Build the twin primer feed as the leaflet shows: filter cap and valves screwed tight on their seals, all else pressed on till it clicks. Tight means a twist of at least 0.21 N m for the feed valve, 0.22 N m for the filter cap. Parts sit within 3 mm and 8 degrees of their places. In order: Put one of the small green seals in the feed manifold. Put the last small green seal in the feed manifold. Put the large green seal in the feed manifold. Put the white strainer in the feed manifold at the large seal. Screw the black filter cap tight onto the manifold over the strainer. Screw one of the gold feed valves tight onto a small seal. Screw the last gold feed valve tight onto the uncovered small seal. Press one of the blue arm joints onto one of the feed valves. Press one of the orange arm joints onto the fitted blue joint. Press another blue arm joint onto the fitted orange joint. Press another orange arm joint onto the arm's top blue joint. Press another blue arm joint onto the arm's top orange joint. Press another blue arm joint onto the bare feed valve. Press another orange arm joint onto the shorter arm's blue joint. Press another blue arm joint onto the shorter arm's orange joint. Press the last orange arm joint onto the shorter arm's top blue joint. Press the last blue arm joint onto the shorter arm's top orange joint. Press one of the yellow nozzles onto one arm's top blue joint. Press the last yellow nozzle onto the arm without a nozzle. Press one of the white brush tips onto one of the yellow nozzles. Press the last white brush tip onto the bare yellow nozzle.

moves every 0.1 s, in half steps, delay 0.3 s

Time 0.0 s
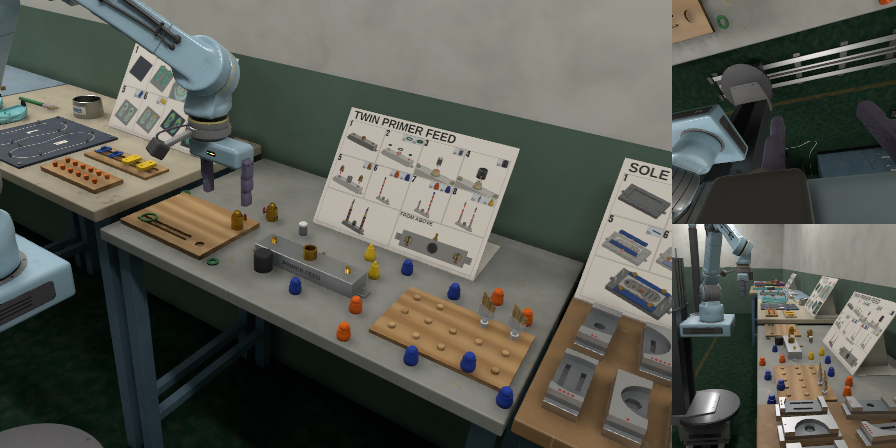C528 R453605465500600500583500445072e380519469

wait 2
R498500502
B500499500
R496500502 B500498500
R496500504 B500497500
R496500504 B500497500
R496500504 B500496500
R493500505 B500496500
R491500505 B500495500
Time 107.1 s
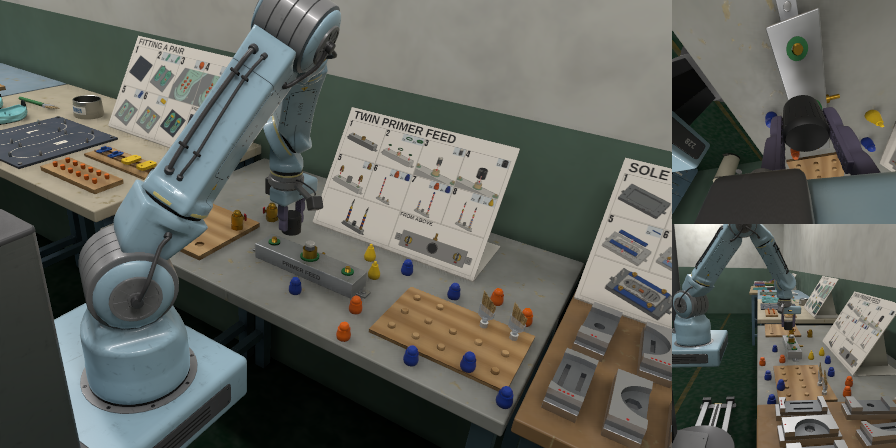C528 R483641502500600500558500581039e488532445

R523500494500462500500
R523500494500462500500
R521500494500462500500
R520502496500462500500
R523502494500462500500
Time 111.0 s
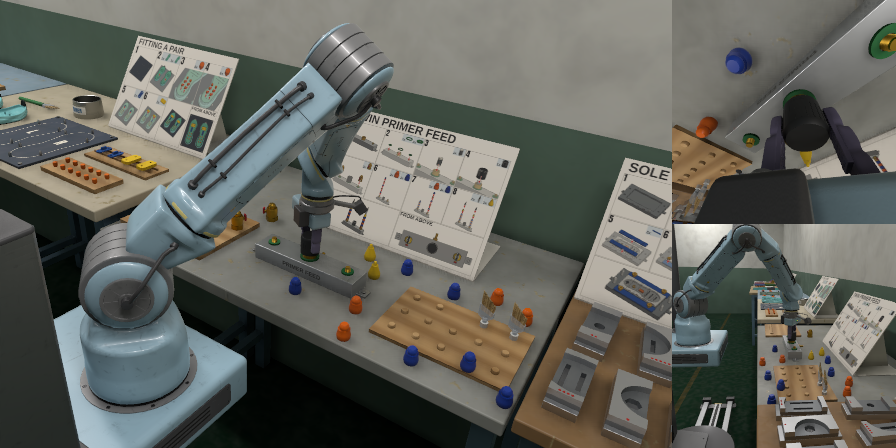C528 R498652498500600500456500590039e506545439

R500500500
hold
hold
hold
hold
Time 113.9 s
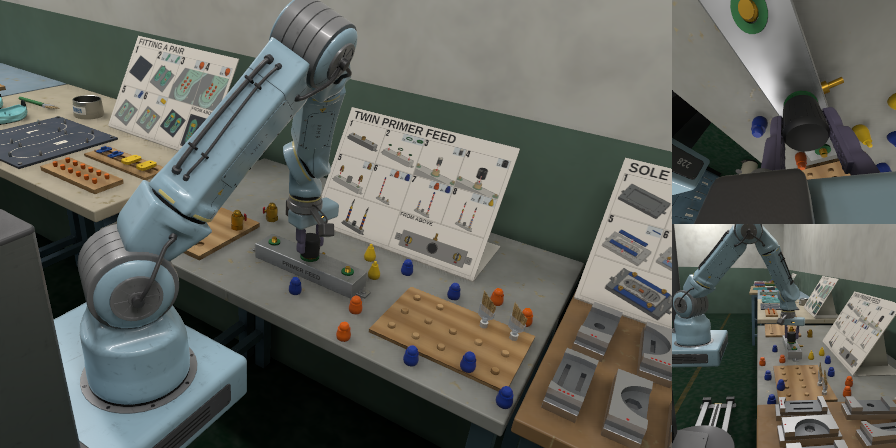C528 R492653500500600500577500563039e494538448

R497502508500540500500
R497502508500540500500
R497502508500538500500
R499502508500538500500
R499502508500538500500
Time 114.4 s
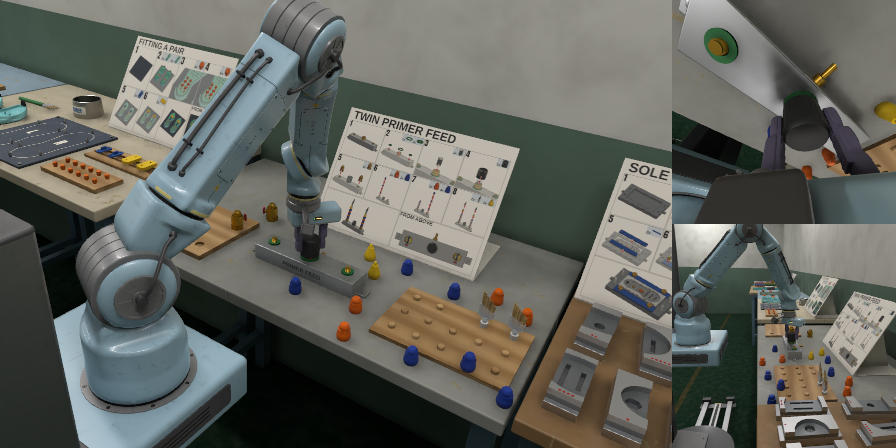C528 R492653501500600500596500527039e489537452

R499502508500538500500
R499502508500538500500
R501504508500540500500
R501502508500540500500
R501502508500538500500
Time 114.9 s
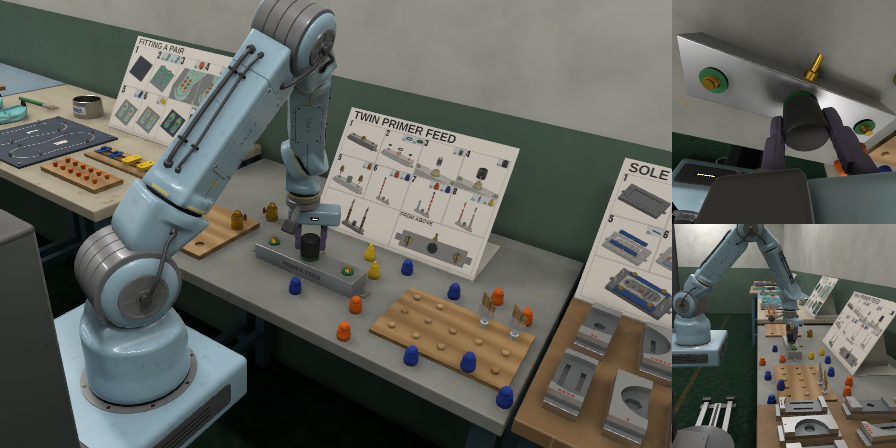C528 R491653503500600500600500491039e486536455

R501502508500538500500
R503502508500538500500
R503502508500538500500
R503504508500538500500
R503502508500540500500
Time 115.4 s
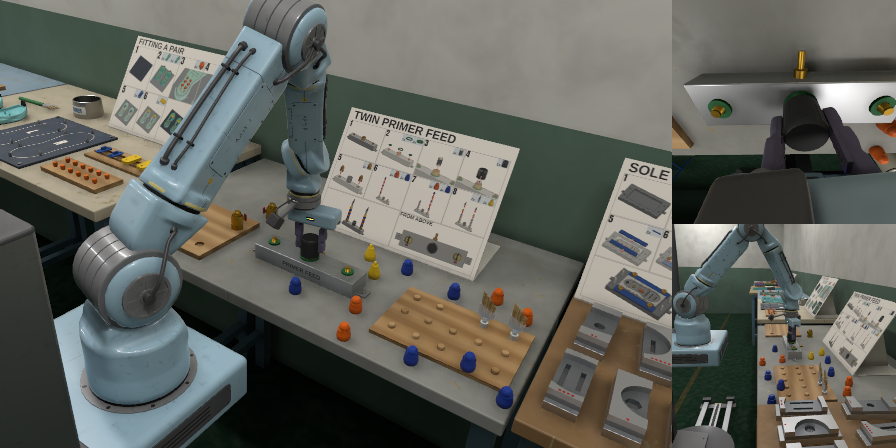C528 R492653505500600500591500459039e483536457

R505502509500540500500
R505502507500538500500
R505502507500538500500
R505502507500540500500
R505502507500538500500
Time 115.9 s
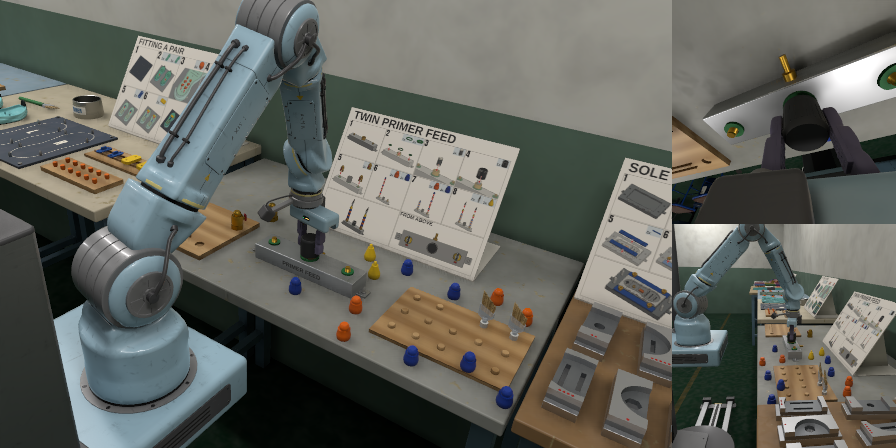C528 R493653506500600500570500429039e481536460

R506502505500538500500
R506502505500538500500
R508502505500540500500
R508502505500540500500
R506502505500538500500
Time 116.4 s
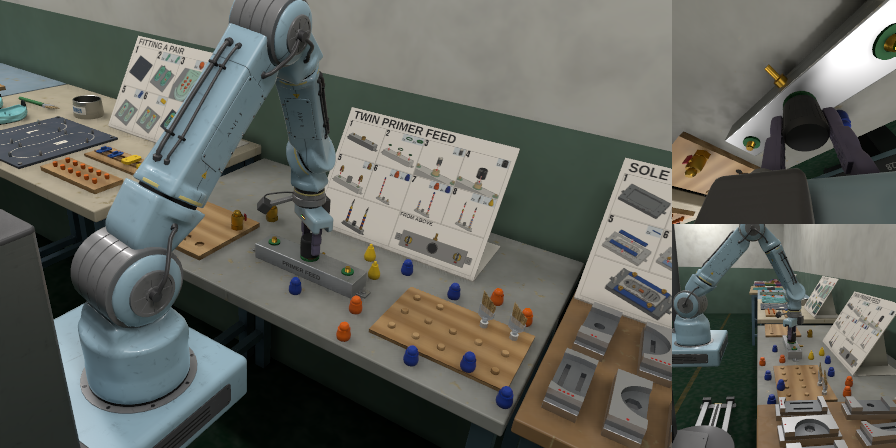C528 R494653507500600500540500408039e478536462

R506502503500538500500
R508502503500540500500
R508502503500540500500
R508502503500538500500
R506502501500538500500
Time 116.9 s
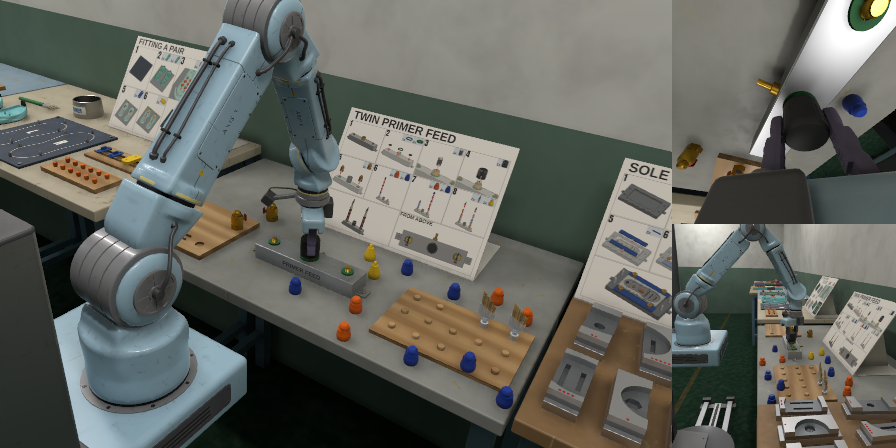C528 R496653507500600500500500400039e475536465

R506502501500538500500
R506502501500538500500
R506502501500540500500
R506502499500540500500
R506502499500540500500
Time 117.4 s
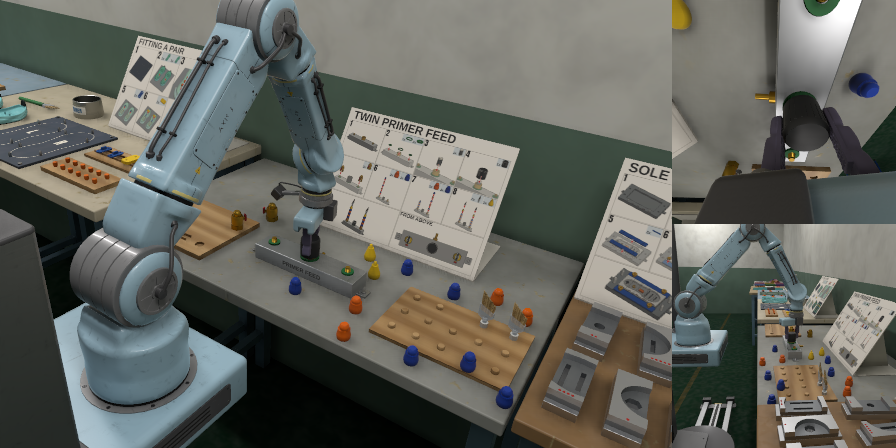C528 R498653507500600500464500407039e472536467

R506502499500538500500
R504502498500528500500
R504504500500520500500
R502502500500516500500
R502502500500512500500
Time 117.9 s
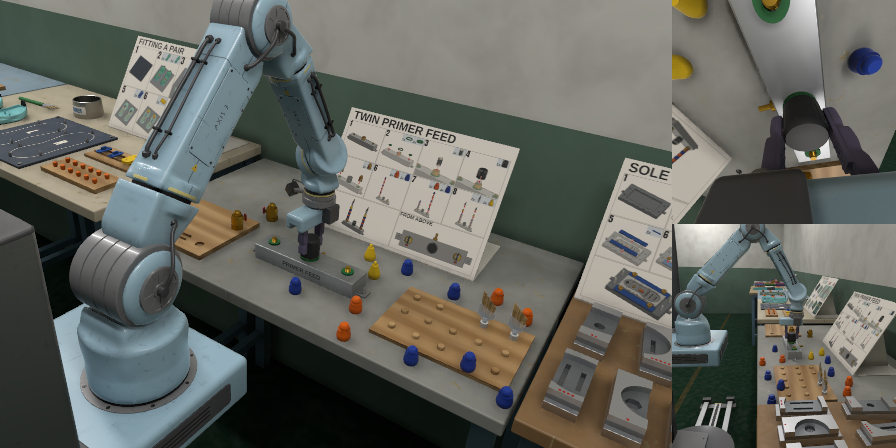C528 R500653506500600500435500424039e470536468

R502502500500512500500
R502502500500514500500
R504504500500522500500
R504504498500534500500
R504502496500538500500
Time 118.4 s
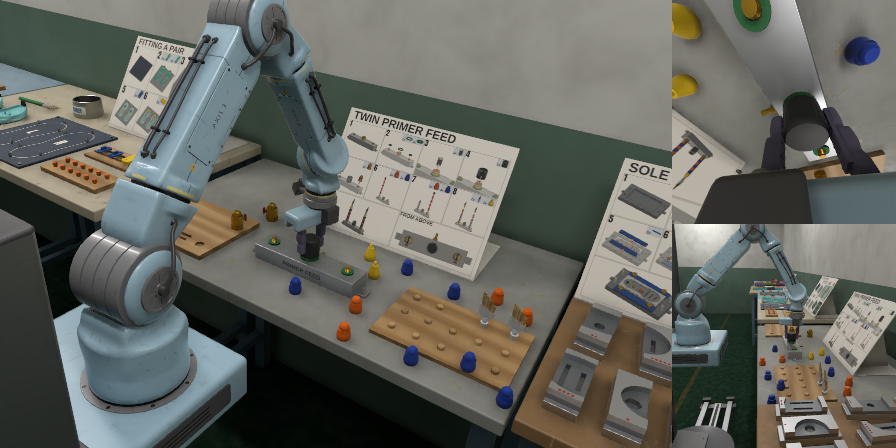C528 R500653506500600500425500433039e469536469

R504502496500538500500
R502502498500530500500
R502502498500520500500
R502504500500514500500
R502504500500512500500
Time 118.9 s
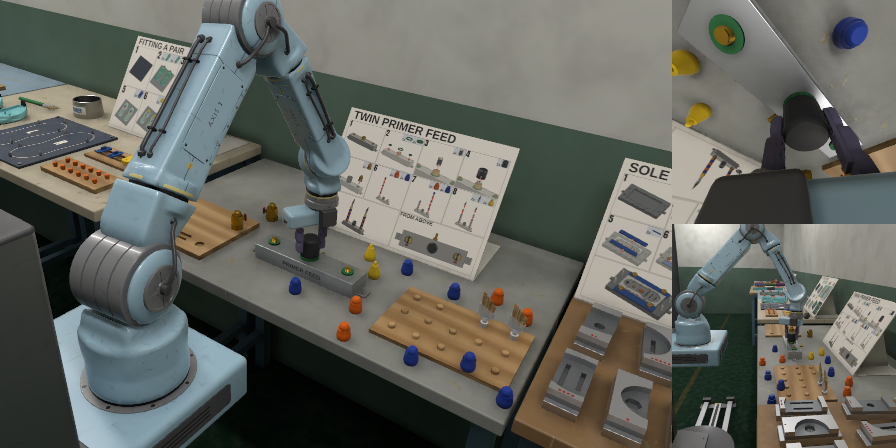C528 R501653504500600500408500460039e467536470

R502502500500512500500
R502502500500514500500
R502502500500514500500
R502504500500514500500
R502504500500512500500
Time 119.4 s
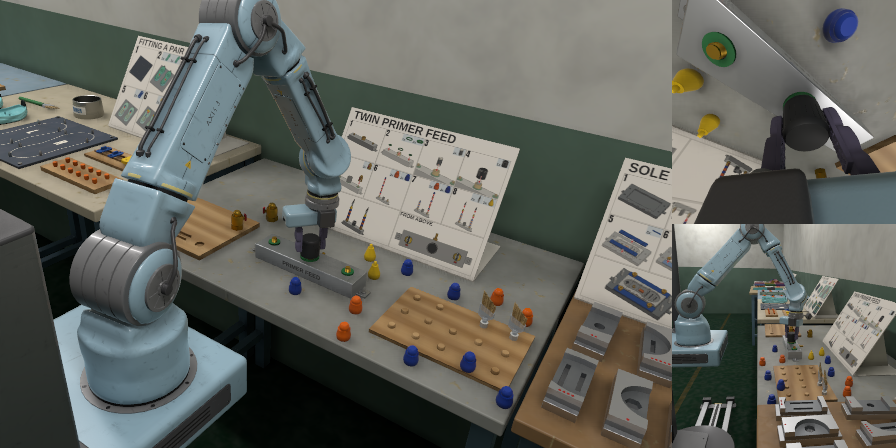C528 R501653504500600500405500470039e466536471

R502502500500512500500
R502502500500514500500
R502504500500516500500
R502504498500522500500
R500502496500532500500
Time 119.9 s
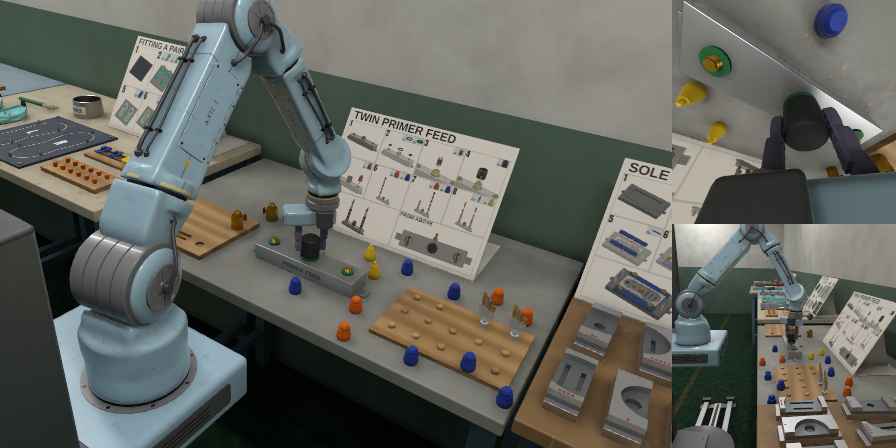C528 R501653503500600500401500484039e464536472

R500502496500528500500
R500504498500518500500
R500504500500514500500
R500504500500514500500
R500502500500514500500
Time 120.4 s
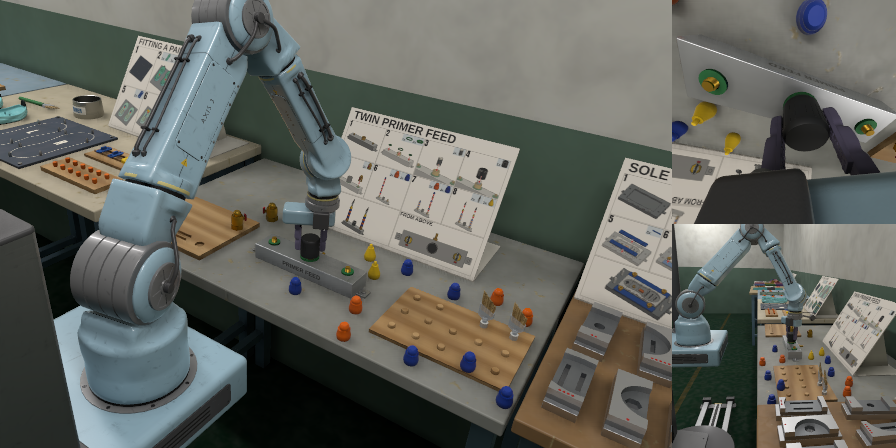C528 R501653502500600500400500506039e462536473

R500502500500514500500
R500504498500524500500
R500504496500532500500
R500502498500528500500
R500502498500520500500
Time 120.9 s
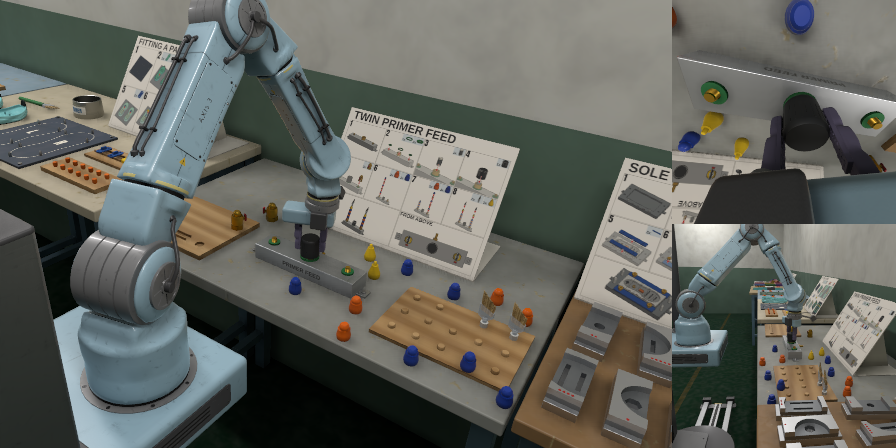C528 R501653501500600500402500521039e461537474

R500504500500516500500
R500504500500514500500
R500502500500512500500
R500502500500514500500
R498502498500524500500
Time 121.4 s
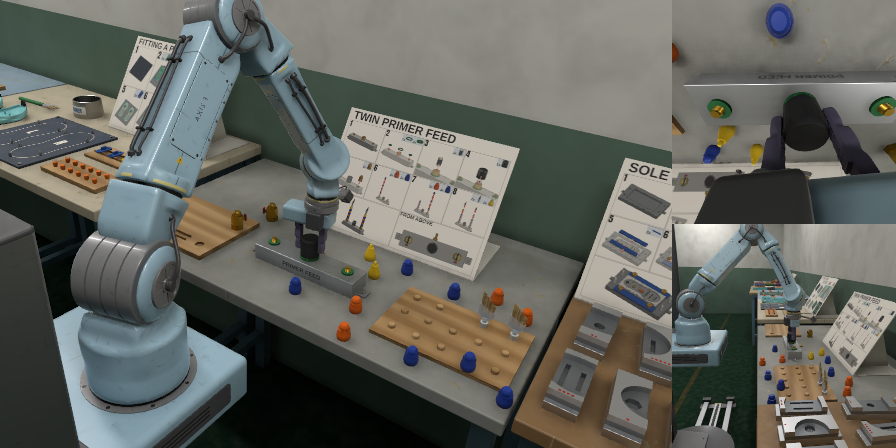C528 R501653501500600500408500539039e459537475

R498504496500534500500
R496504496500538500500
R496502496500536500500
R498502498500524500500
hold
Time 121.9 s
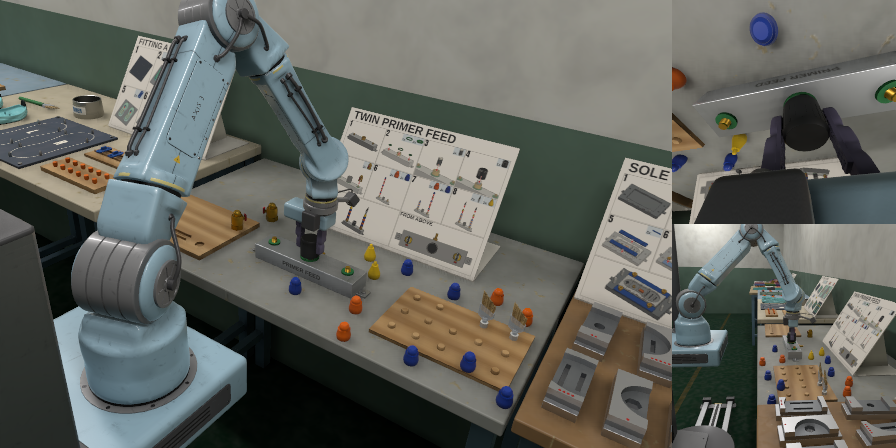C528 R500653500500600500419500558039e457537476

hold
hold
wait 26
R500502502500506500500
R500502502500518500500
R502502502500528500500
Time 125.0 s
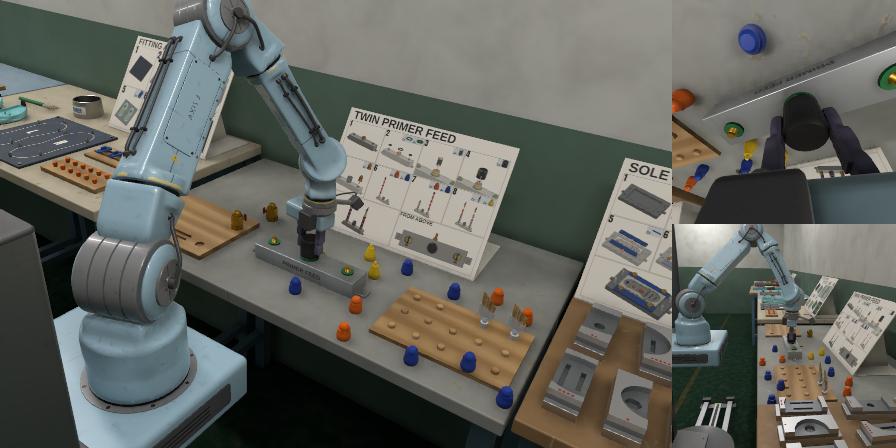C528 R500653499500600500428500569039e455538477

R502502502500532500500
R502502502500532500500
R504502502500532500500
R504502500500528500500
R504502500500520498500
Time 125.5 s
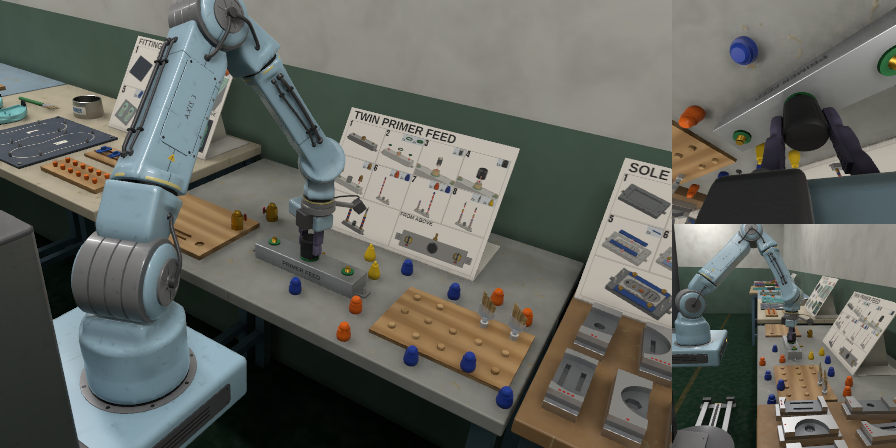C528 R499653498500600499443500582039e453538478

R504502500500514498500
R504502500500512498500
R504502500500512498500
R502502500500512498500
R502502500500512500500
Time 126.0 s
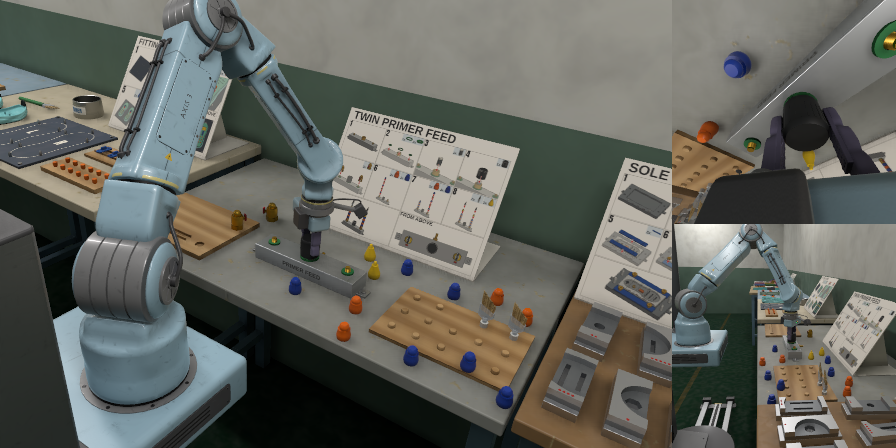C528 R498653498499600500460500591039e450539480

R504502502500510500500
R502500502500510498500
R502500502500516498500
R502500504500524500500
R502502504500528500500
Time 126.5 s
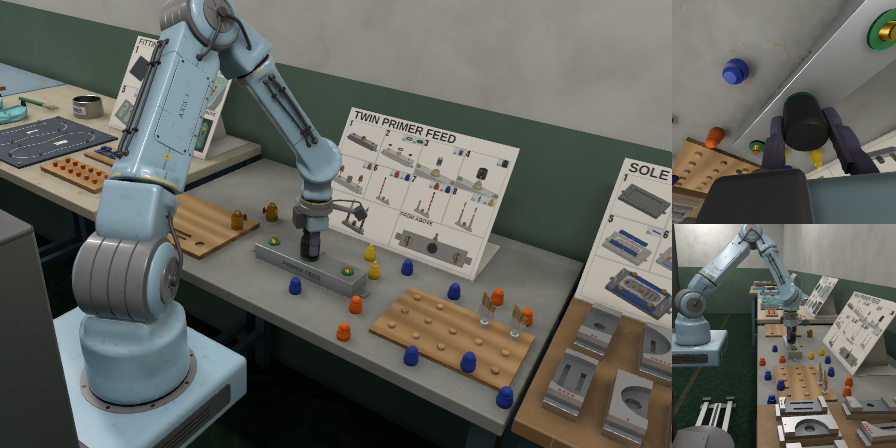C528 R498653498499600500470500595039e448539481

R501502506500532498500
R501502506500532498500
R501504506500532498500
R501502506500528498500
R500502504500518498500
